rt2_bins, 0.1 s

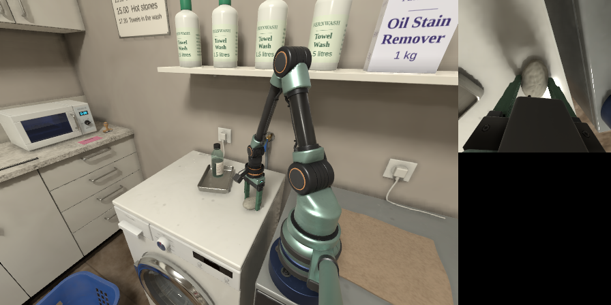R 218 -177 18, 0 0 -100, -88 47 0, 55. Camera 23 379 537, 42 -79 -45, -88 -47 0

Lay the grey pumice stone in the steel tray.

0 129 128 131 128 128 128 98
